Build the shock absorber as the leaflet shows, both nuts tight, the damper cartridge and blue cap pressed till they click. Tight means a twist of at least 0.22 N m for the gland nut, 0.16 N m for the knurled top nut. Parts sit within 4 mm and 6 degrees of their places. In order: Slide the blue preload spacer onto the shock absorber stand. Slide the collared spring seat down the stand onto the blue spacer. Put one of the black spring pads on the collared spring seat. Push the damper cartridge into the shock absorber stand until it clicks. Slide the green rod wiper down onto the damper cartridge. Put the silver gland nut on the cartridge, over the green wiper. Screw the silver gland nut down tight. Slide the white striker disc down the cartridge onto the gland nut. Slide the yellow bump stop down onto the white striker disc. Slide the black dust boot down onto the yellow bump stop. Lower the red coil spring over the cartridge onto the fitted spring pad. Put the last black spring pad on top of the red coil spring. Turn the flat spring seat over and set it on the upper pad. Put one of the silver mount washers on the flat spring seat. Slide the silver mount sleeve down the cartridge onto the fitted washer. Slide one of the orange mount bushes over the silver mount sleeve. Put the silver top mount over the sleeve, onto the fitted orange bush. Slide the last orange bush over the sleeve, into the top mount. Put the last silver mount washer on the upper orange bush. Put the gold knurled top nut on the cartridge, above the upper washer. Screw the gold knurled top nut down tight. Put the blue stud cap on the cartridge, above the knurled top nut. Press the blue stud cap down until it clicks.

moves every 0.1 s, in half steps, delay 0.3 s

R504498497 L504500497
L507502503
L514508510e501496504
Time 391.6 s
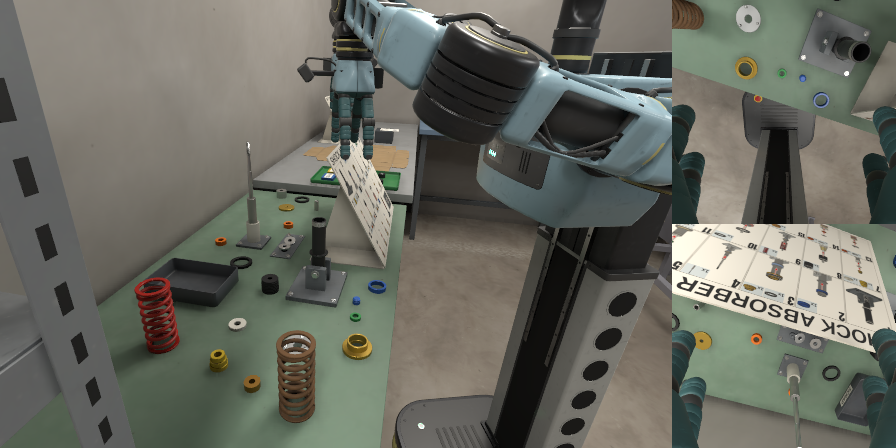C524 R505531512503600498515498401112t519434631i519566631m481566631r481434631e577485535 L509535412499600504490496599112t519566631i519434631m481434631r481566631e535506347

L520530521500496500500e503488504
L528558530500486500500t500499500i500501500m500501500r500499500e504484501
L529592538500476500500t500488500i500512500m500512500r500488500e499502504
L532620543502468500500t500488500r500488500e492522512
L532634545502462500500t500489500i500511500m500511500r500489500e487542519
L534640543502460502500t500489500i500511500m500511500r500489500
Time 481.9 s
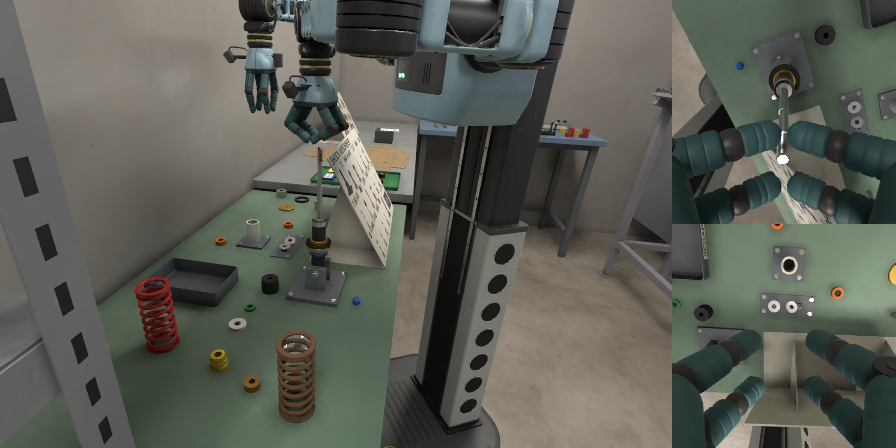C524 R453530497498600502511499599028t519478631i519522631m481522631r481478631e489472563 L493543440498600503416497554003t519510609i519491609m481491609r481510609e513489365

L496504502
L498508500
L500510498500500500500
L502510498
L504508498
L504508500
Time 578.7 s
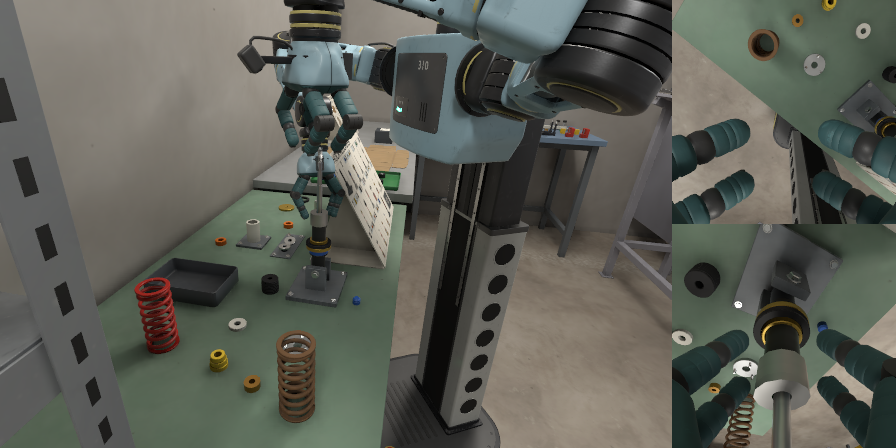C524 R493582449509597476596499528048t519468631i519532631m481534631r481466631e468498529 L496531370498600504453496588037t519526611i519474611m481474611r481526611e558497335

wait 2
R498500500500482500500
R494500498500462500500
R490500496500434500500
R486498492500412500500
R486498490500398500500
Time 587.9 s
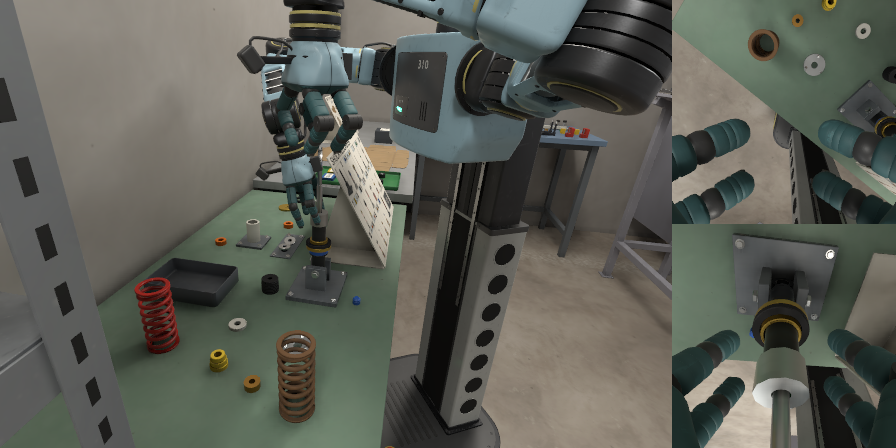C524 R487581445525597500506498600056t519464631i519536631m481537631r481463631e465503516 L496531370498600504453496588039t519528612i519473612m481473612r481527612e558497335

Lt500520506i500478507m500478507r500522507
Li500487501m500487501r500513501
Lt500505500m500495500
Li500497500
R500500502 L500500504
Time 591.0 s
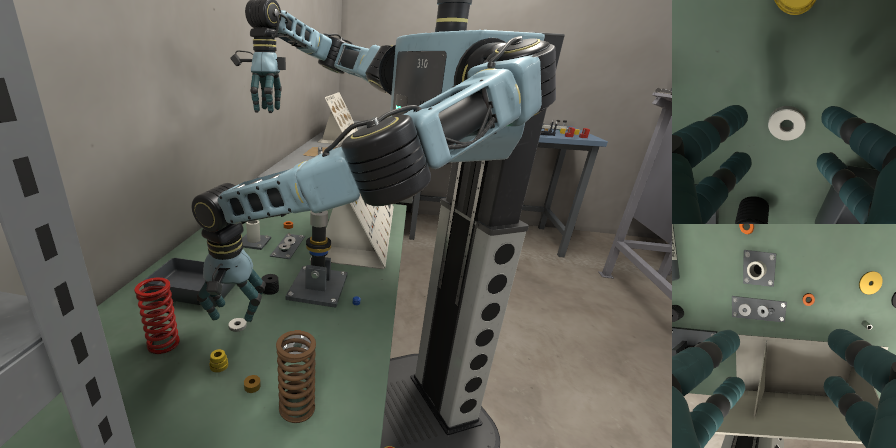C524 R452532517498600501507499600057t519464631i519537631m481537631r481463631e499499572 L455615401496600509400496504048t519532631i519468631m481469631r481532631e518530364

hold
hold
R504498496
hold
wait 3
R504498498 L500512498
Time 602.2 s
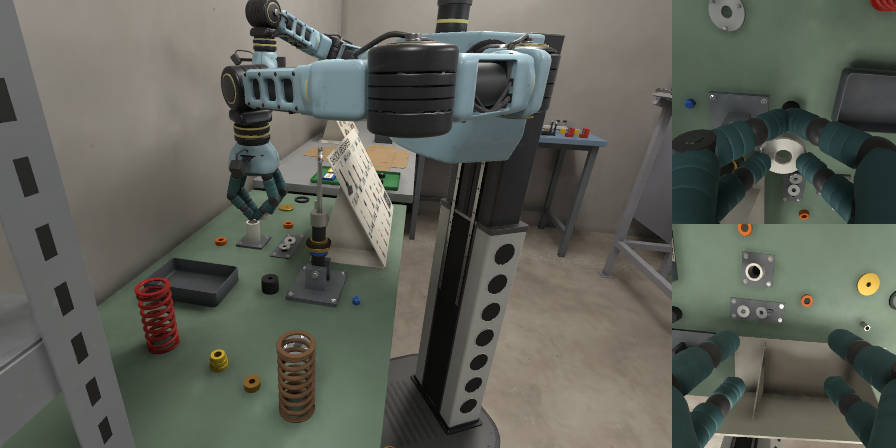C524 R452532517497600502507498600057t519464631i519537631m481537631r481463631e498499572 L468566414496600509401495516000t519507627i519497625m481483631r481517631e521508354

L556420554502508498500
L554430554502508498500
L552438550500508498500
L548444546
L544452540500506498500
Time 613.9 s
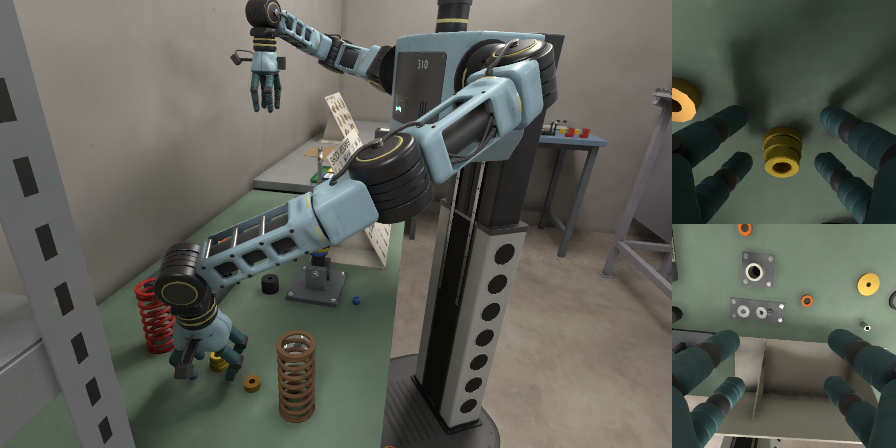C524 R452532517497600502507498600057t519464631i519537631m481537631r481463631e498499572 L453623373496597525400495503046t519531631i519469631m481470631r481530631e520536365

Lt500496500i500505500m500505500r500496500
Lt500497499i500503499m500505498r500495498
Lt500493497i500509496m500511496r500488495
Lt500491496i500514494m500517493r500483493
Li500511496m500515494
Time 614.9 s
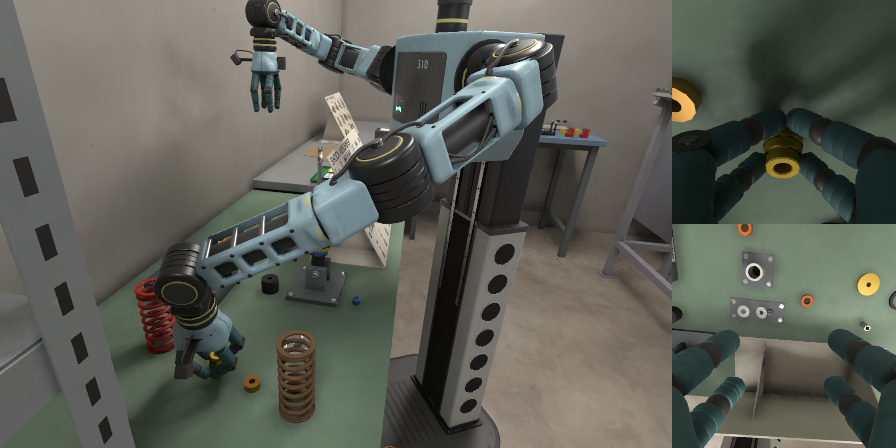C524 R452532517497600502507498600057t519464631i519537631m481537631r481463631e498499572 L453623373496597525400495503000t519509627i519494626m481482631r481517631e520536365

L504468498m500504499
L504472500t500501500
Li500499500m500505499r500496499
Lr500495498
Lm500505499
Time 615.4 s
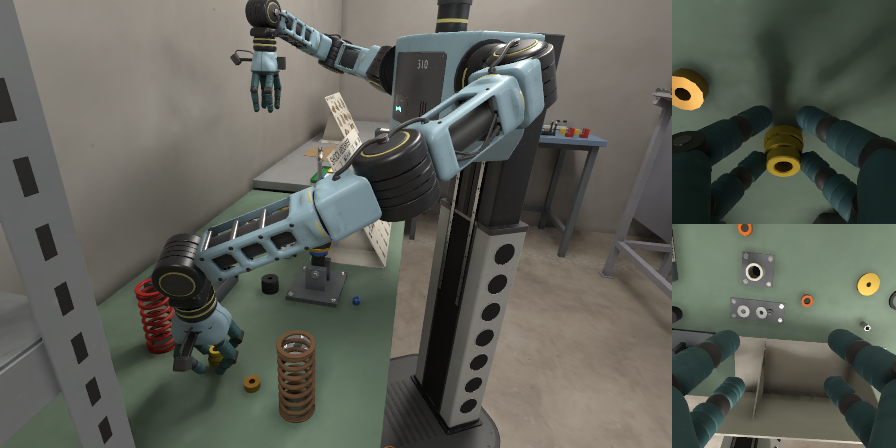C524 R452532517497600502507498600057t519464631i519537631m481537631r481463631e498499572 L453619373496597525400495503016t519516631i519484631m481481632r481519632e521534362

Lm500506498
Lr500495498
Lr500494498
Lm500507498
Lr500493498
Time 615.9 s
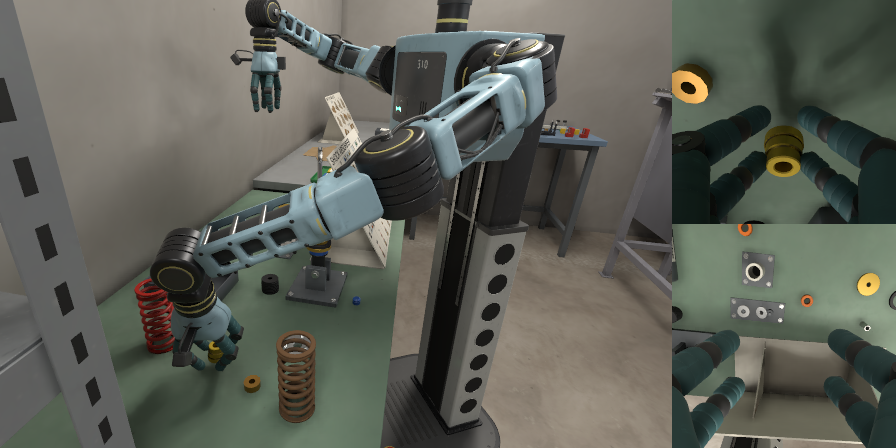C524 R452532517497600502507498600057t519464631i519537631m481537631r481463631e498499572 L453618373496597525400495503017t519516631i519484631m481482632r481519632e522533361

L504498500
Lr500492498
Lm500508498
Lm500508497r500492497
Lr500491497
hold
Lm500509497
L504490506r500491497
L506474516r500490497
L506452528500502500500
L510430544500506500500m500510497
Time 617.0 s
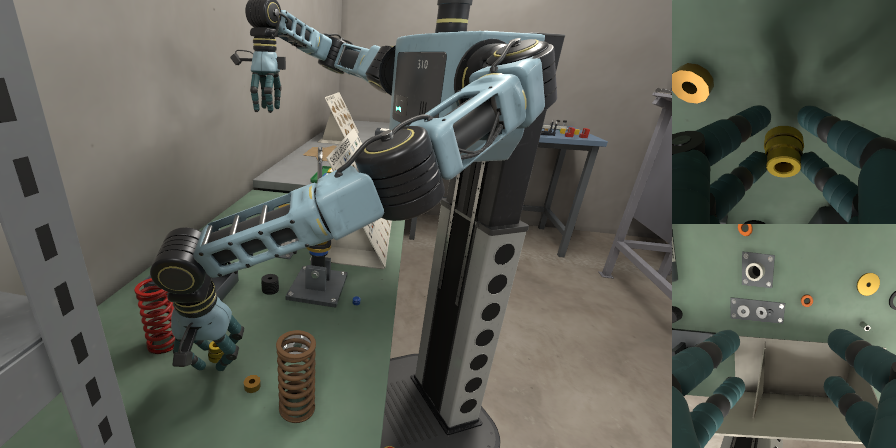C524 R452532517497600502507498600057t519464631i519537631m481537631r481463631e498499572 L453618373496597525400495503017t519516631i519484631m481482631r481518631e522533361

L514410556500510500500r500489497
L518396568502516500500
L524386574502518500500
L528384580502520498500m500511496r500489496e504446480
L532382580502520498500e502444484
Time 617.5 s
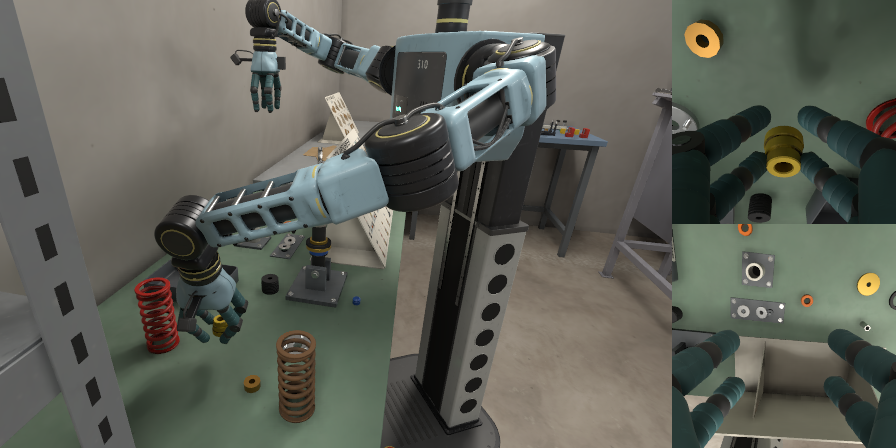C524 R452532517497600502507498600057t519464631i519537631m481537631r481463631e498499572 L454606380496597525400495506017t519516631i519484631m481482631r481518631e524528355

L536384580502520498500r500488496
L542384578502520498500m500512496
L544386578500520498500
L546388576500522498500
L548388576500522498500r500488495
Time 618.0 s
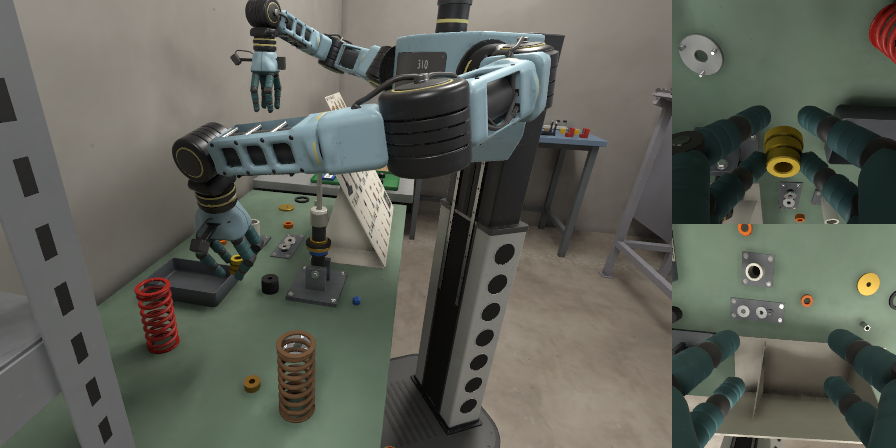C524 R452532517497600502507498600057t519464631i519537631m481537631r481463631e498499572 L461582397500597526402494520017t519516631i519484631m481482631r481518632e526515350

L550390578502520498500m500513496
L554392578502520498500r500487495
L558392580502520498500
L564394580502520498500m500513495
L568396580500520498500m500514495
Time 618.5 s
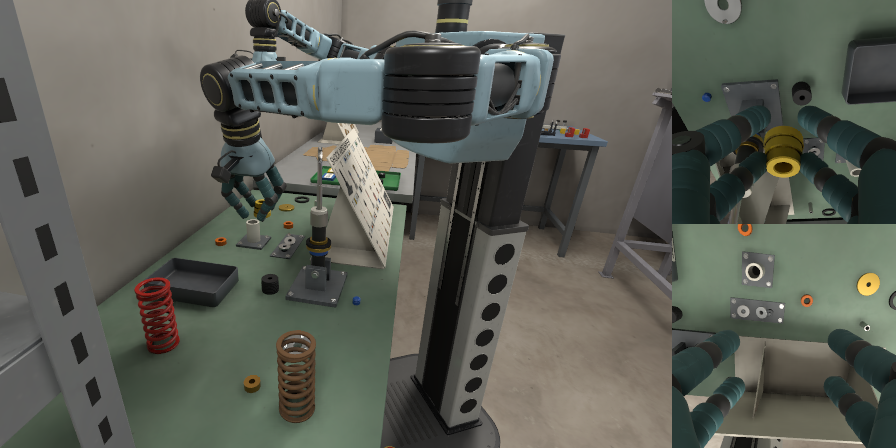C524 R452532517497600502507498600057t519464631i519537631m481537631r481463631e498499572 L470560412503597525406495533017t519516631i519484631m481482631r481518631e525507350

L572402584500522498500
L574412584500520498500r500486495
L572428582502518498500e478460532
L566450570502516498500m500515495
L554478556502514498500
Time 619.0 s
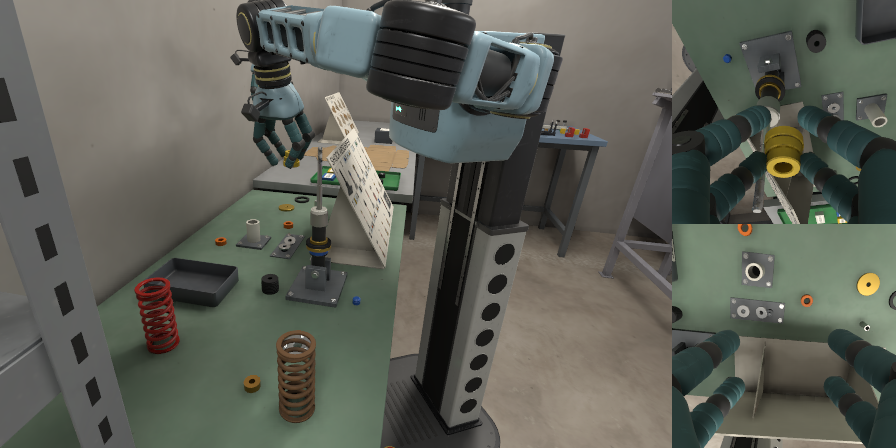C524 R452532517497600502507498600057t519464631i519537631m481537631r481463631e498499572 L482541428507597524411495545017t519516631i519484631m481482631r481518631e521499354

L540496540m500515494
hold
Lr500485495
Lm500515494
L504500500
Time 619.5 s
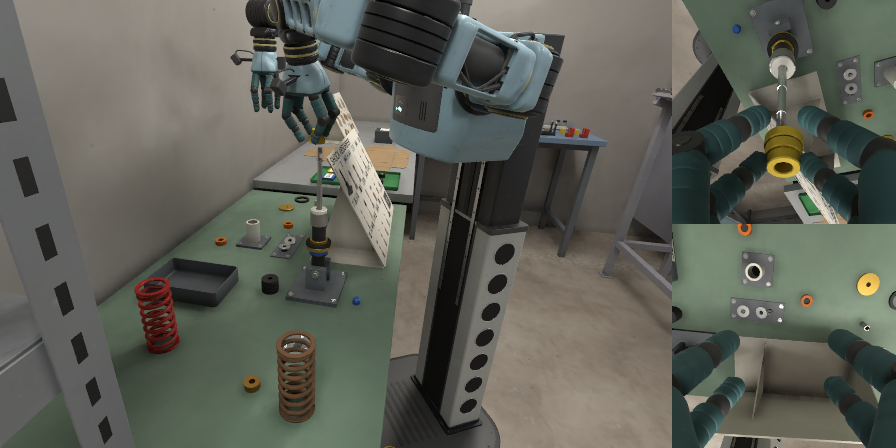C524 R452532517497600502507498600057t519464631i519537631m481537631r481463631e498499572 L492535439509597524415495552017t519516631i519484631m481482631r481518631e518495359

Lm500515494
hold
L502502498m500516494r500484494
L502508496
L502510496r500483494
L502510496
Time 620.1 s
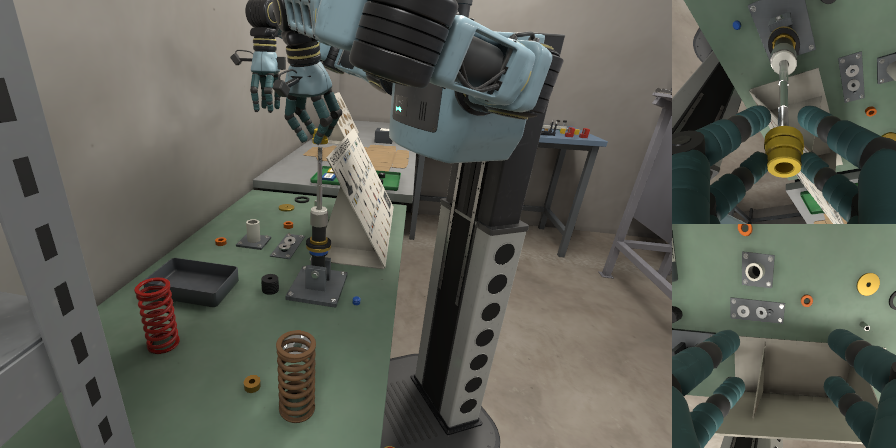C524 R452532517497600502507498600057t519464631i519537631m481537631r481463631e498499572 L492536439510597524415495552017t519516631i519484631m481483631r481518631e518495359

L502510498
L504512498
L504510498r500482494
Lr500482493
hold
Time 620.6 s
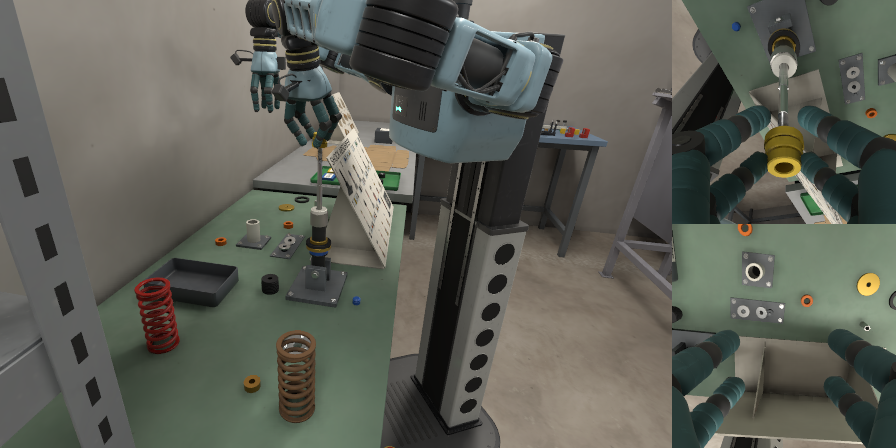C524 R452532517497600502507498600057t519464631i519537631m481537631r481463631e498499572 L492537439509597524415495552017t519516631i519484631m481483631r481518631e518496358

Lm500517494
hold
Lr500482493
Lr500481493
L502508498r500481492
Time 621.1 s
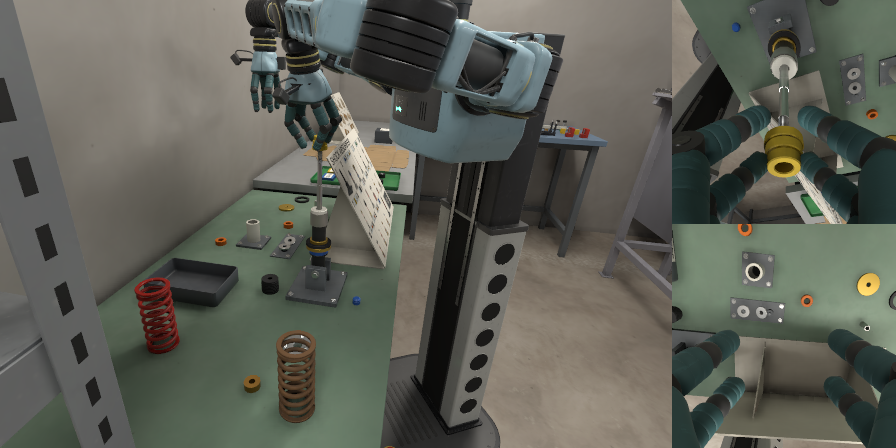C524 R452532517497600502507498600057t519464631i519537631m481537631r481463631e498499572 L492539439510597524415495552017t519516631i519484631m481483631r481518632e519496358

L502522498
L502542498m500518493
L502562498
L502572500
L502574500m500519493
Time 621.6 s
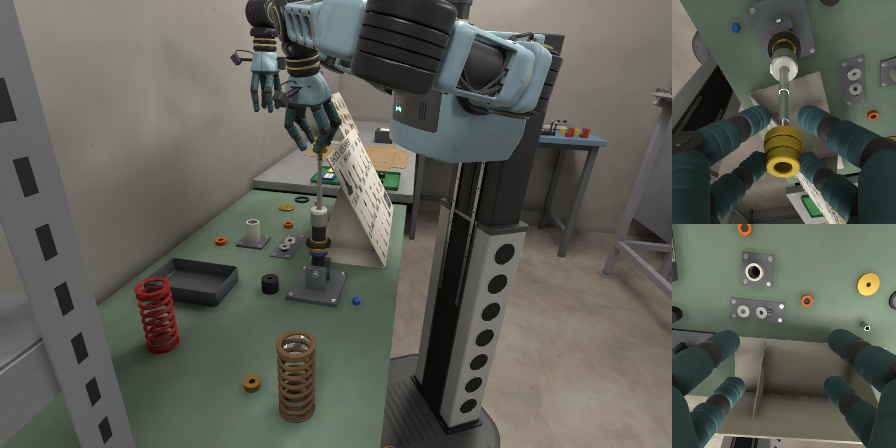C524 R452532517497600502507498600057t519464631i519537631m481537631r481463631e498499572 L492540439510597524415495552017t519516631i519484631m481482632r481517631e518497358

L502564500m500519492
L504550498r500481492
L504538498
L504532498
L504534498m500520492
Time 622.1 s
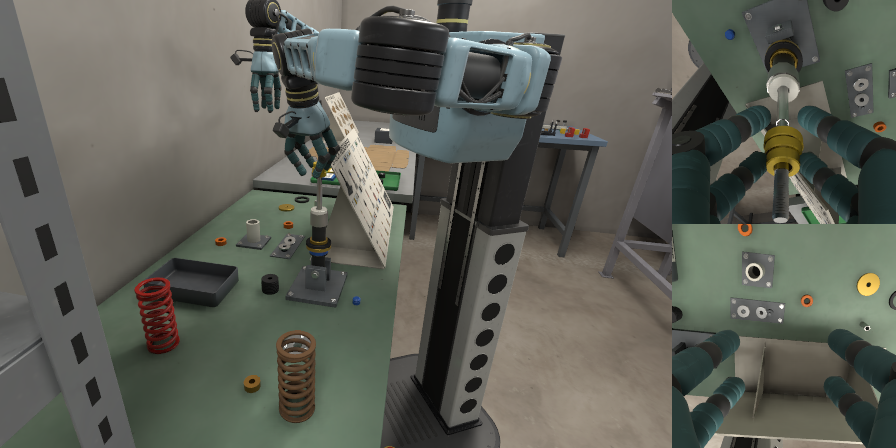C524 R452532517497600502507498600057t519464631i519537631m481537631r481463631e498499572 L492554439510597524415496552017t519516631i519484631m481482632r481517631e518503358

L502540498
L502550498
L502562500
L502562500m500520491
L502552498m500521491
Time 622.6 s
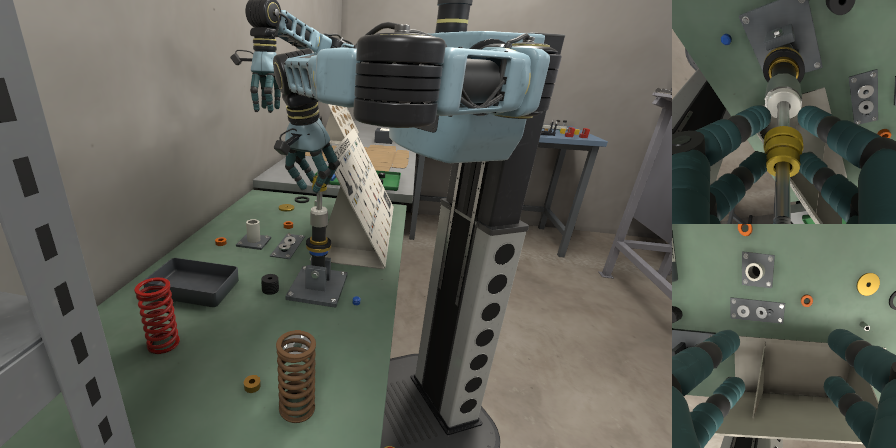C524 R452532517497600502507498600057t519464631i519537631m481537631r481463631e498499572 L492562439510597524415496552017t519516631i519484631m481482632r481517631e518507357

L502536498
Lr500480491
Lt500512500i500488500m500509494r500492494
Lm500507494r500494494
Lm500506495r500496495
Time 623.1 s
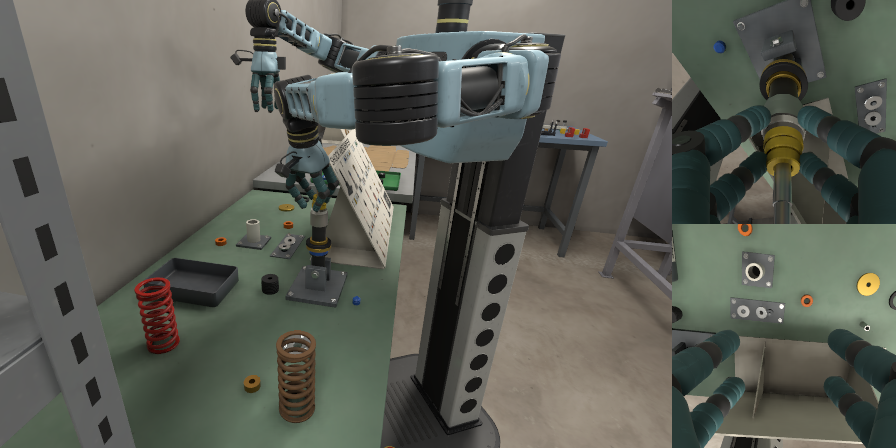C524 R452532517497600502507498600057t519464631i519537631m481537631r481463631e498499572 L492571439510597524415496552017t519516631i519484631m481482631r481517631e518511358

Li500496500m500504496r500498497
Lm500503498r500499499
Lm500501499r500501500
Lm500499500r500502501
Lm500498500r500504501
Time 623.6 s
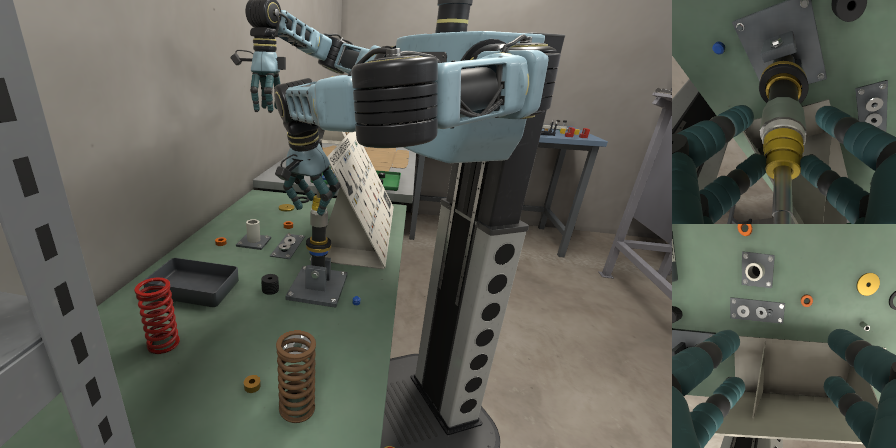C524 R452532517497600502507498600057t519464631i519537631m481537631r481463631e498499572 L492572439510597524415495552040t519528631i519472631m481481628r481519628e518512358

Lm500497501r500506502
Lm500495502r500507502
Lm500494503
Lm500494502r500504501
hold
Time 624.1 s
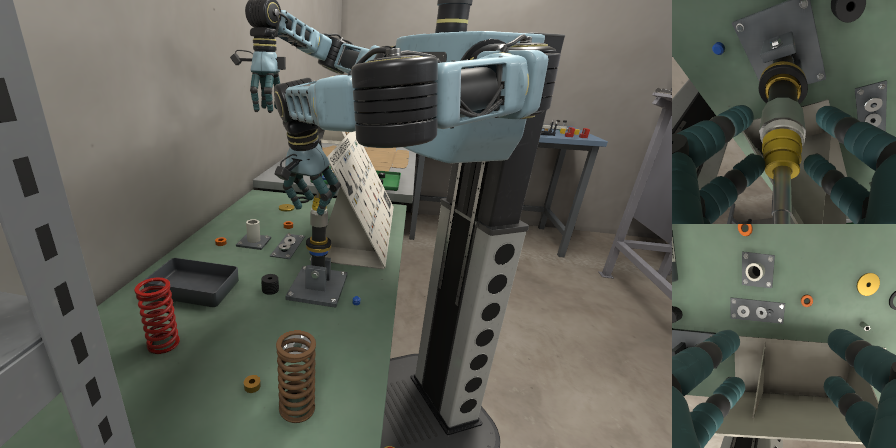C524 R452532517497600502507498600057t519464631i519537631m481537631r481463631e498499572 L492572439510597524415495552040t519528631i519472631m481479629r481523629e518512358

hold
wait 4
L494500486
L484502470500502502500t500506500i500494500m500494500r500506500
L466512452498508502500t500508500i500491500m500491500r500509500
L448524440494514504500t500507500
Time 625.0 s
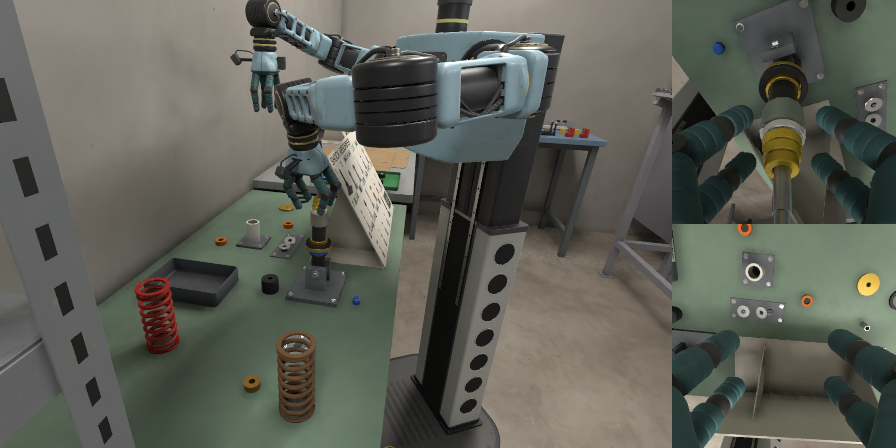C524 R452532517497600502507498600057t519464631i519537631m481537631r481463631e498499572 L492572439510597524415495552040t519528631i519472631m481472631r481528631e518512358

L430544446490524508500e490504512
L418562458486532510500
L416582482484538514500
L422596504484540516500
L430606524484542518500
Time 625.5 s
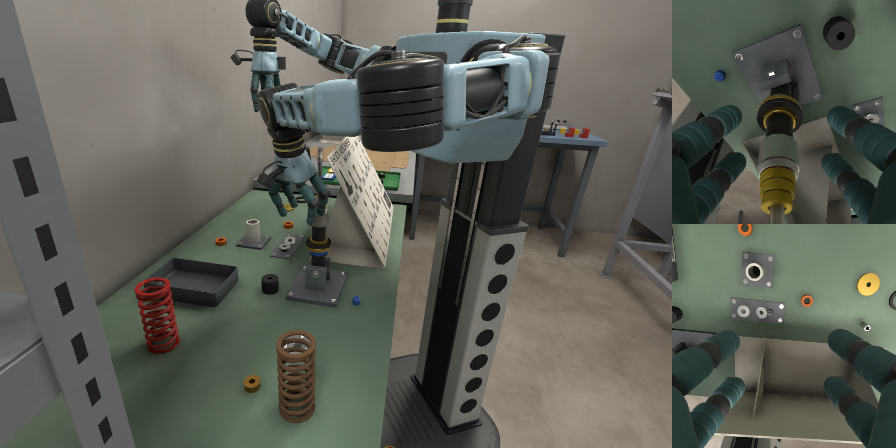C524 R452532517497600502507498600057t519464631i519537631m481537631r481463631e498499572 L485575430509597522418495558056t519536631i519464631m481464631r481536631e519512356

L440610536486540518500
L452606540488538518500
L464598538490534518500
L476582528492528516500
L484564518494522512500
